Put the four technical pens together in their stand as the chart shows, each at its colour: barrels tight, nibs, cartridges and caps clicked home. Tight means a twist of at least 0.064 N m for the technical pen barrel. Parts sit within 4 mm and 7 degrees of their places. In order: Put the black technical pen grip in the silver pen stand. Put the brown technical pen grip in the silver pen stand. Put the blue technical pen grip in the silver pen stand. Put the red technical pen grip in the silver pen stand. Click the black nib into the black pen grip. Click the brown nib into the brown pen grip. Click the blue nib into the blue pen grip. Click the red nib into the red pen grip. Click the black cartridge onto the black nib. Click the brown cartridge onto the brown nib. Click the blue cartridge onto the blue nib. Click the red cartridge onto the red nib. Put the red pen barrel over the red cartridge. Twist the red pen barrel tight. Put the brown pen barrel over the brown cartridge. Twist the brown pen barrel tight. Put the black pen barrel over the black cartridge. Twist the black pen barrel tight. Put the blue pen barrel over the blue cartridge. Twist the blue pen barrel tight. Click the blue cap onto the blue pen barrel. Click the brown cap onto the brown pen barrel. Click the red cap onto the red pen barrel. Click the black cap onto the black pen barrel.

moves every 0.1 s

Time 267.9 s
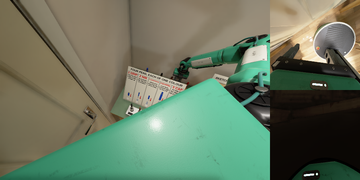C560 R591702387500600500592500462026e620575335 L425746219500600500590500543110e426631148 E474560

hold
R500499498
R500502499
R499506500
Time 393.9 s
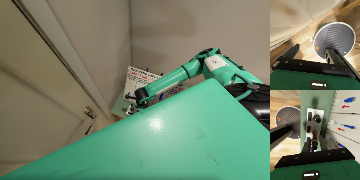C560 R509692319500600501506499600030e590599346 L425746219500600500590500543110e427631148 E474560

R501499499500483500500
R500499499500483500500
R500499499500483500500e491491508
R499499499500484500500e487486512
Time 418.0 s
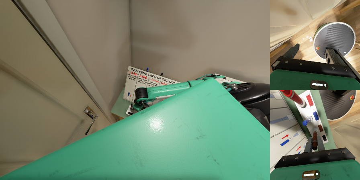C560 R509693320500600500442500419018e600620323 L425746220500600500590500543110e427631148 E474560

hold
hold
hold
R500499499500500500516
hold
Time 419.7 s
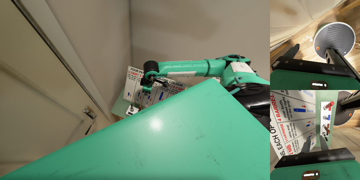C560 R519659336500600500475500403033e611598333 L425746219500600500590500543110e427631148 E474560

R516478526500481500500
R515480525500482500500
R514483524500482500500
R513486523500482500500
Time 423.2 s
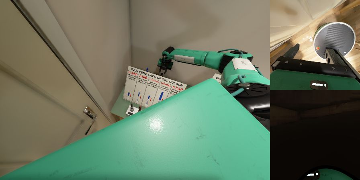C560 R559691402502600503592500462033e611594335 L425746219500600500590500543110e426631148 E474560

R500505498498500501500
R500511497496500502500
R500516497
R500518498
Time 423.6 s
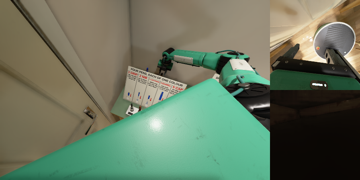C560 R560694402500600500592500462033e609596336 L425746219500600500590500543110e426631148 E474560

R500519498
R500517499
R500515499
R500511499
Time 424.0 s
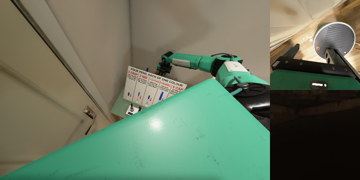C560 R560703402500600500592500462033e605600336 L425746219500600500590500543110e426631148 E474560

R499508499
R500504499
R500501499
hold
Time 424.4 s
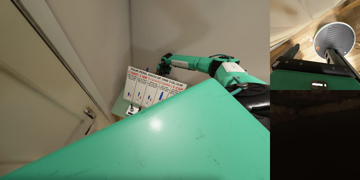C560 R560706401500600500592500462033e604601336 L425746219500600500590500543110e426631148 E474560

R500499499500500500468
hold
hold
hold
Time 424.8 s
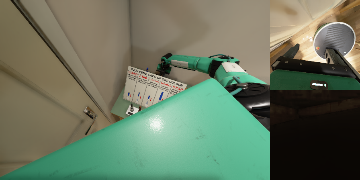C560 R560706401500600500592500462018e604602336 L425746219500600500590500543110e426631148 E474560

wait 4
R499498499
hold
hold
hold
R500495498
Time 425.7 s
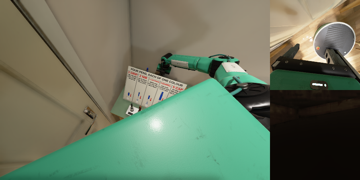C560 R560706401500600500592500462018e604601336 L425746219500600500590500543110e426631148 E474560

R500490498
R501483499
R500477499
R498469498500499500500
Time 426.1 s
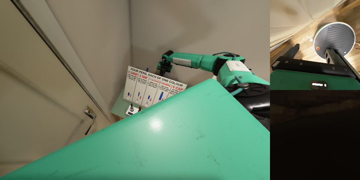C560 R560700401500600500592500462018e607598336 L425746219500600500590500543110e426631148 E474560

R497461497
R495452495500497500500
R494447492499495500500
R494445491499494500500
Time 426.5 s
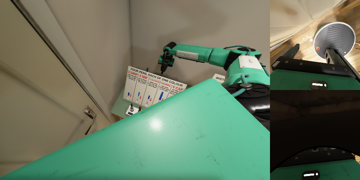C560 R558678399500600500594500467018e614589335 L425746219500600500590500543110e426631148 E474560

R494445491500494500500
R494445491500493500500
R493445490500492500500
R489446487499490500500
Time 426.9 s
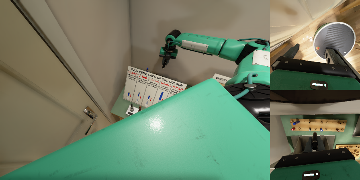C560 R556658396500600500597500475018e620580333 L425746219500600500590500543110e426631148 E474560

R485449483499488500500
R479455477499486500500
R475461472500483500500
R471470468500482500500
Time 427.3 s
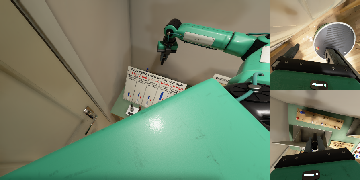C560 R546638386500600500600500499018e622574333 L425746219500600500590500543110e426631148 E474560

R469479467500481500500
R467487467499481500500
R468493469499481500500
R469498469500481500500
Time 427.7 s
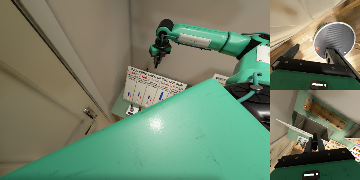C560 R533633373500600500596500527018e619576336 L425746219500600500590500543110e426631148 E474560

R471503468500481500500e487506510
R472509467500481500500
R472513468500481500500
R471519468500481500500
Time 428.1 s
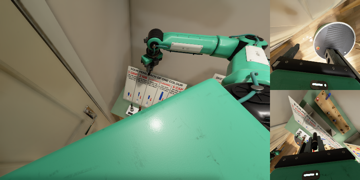C560 R521638360500600500585500553018e613579340 L425746219500600500590500543110e426631148 E474560

R470523469500481501500
R472525470500481501500
R474525471500480500500
R475525470500480500500
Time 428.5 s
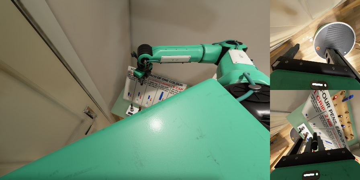C560 R511647350500600500570500572018e603588344 L425746219500600500590500543110e427631148 E474560

R476524469500481500500
R478523470500481500500
R479523470500481500500
R481521469500481501500
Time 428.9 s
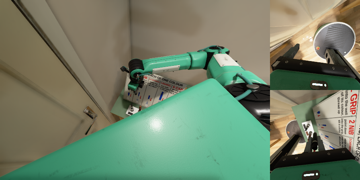C560 R500659336500600500544500590018e593596346 L425746219500600500590500543110e427631148 E474560

R483520469500482501500
R487521474500485500500
R491521480500488500500
R496518488500492500500
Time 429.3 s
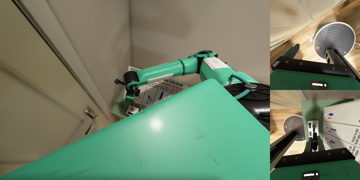C560 R495668326500600500524500597018e586602346 L426746219500600500590500543110e427631148 E474560

R499514494500496500500
R500509498500498500500
R500505499
hold
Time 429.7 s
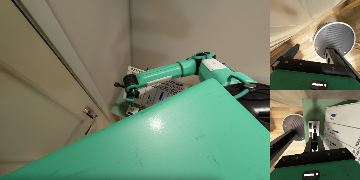C560 R494671325500600500521500598018e584604345 L425746219500600500590500543110e427631148 E474560

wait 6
R501500499
hold
hold
hold
R500500500
R498500500501500500500
R498501499
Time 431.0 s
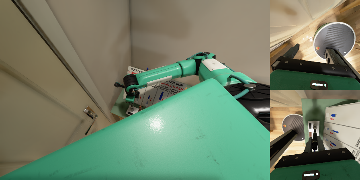C560 R494672326500600500521500598018e584604345 L425746219500600500590500543110e427631148 E474560

R499502499
R500502499
R500502499
R500503499
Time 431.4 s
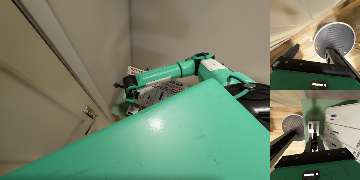C560 R494673326500600501521499598018e584605345 L425746219500600500590500543110e427631148 E474560

R501503499
R501502499
R501502499
R500502499
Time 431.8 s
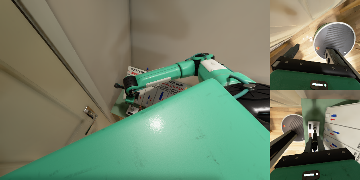C560 R494674326500600501521499598018e584605344 L425746219500600500590500543110e427631148 E474560

R500503499
R500504499
R500505499
R501505499
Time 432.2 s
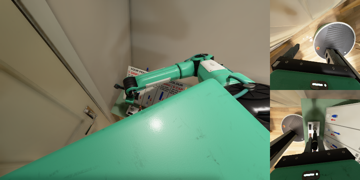C560 R494676326500600501521499598018e583606344 L425746219500600500590500543110e427631148 E474560

R501505499
R501505499
R500505499
R500505499
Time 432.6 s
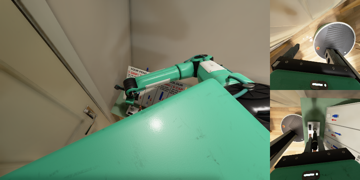C560 R494678326500600501521499598018e583607344 L425746219500600500590500543110e427631148 E474560

R500505499
R501505499
R501505499
R500505499
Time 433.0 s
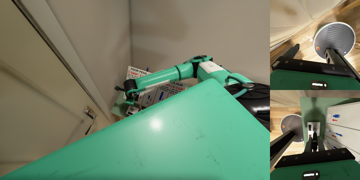C560 R494681325500600501521499598018e583608343 L425746219500600500590500543110e427631148 E474560

R500505499
R500505499
R501505499
R501505499
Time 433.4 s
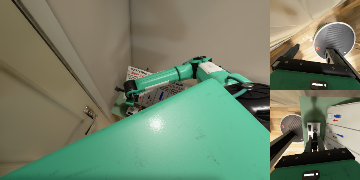C560 R494684325500600501521499598018e583608343 L425746219500600500590500543110e427631148 E474560

R501505500
R501505500
R501505499
R500505499
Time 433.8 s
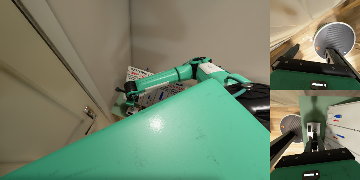C560 R494685326500600501521499598018e583609342 L425746220500600500590500543110e427631148 E474560

R501499499
R501499499
hold
hold
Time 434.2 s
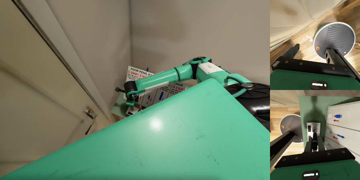C560 R494685326500600501521499598018e583609342 L425746220500600500590500543110e427631148 E474560

hold
hold
R500499499
hold
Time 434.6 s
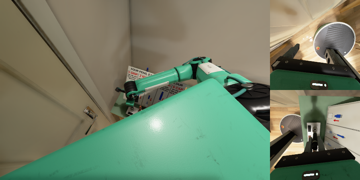C560 R494685326500600501521499598018e583609342 L425746220500600500590500543110e427631148 E474560

R499499499
hold
R500500499
hold
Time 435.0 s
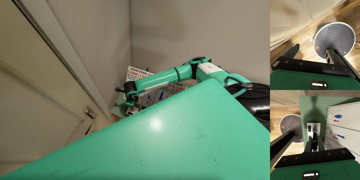C560 R494685326500600501521499598018e582609342 L425746219500600500590500543110e427631148 E474560

R501501499
R500502499
R500502500
R500503500
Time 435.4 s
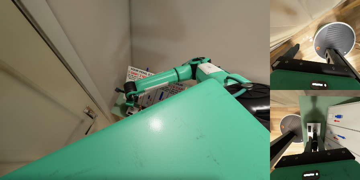C560 R494686326500600501521499598018e582609342 L425746219500600500590500543110e427631148 E474560

R500504500
R501504499
R501504499
R501504499
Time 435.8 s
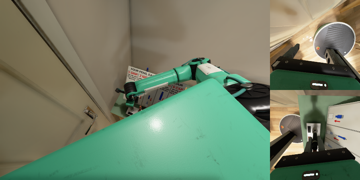C560 R494688326500600501521499598018e582610342 L425746219500600500590500543110e427631148 E474560

R500503499
R500502499
R500502499
R500502499
